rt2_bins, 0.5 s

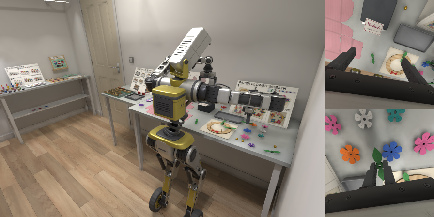R 393 -355 59, 0 0 -100, -100 -5 0, 17. L 449 -6 252, 0 0 -100, 6 -100 0, 110. Base. Camera -829 -557 672, 72 57 -40, 61 -79 -4

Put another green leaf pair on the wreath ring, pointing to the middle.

0 100 216 127 127 127 92 239 128 128 128 128 128 128 0 128 128 128
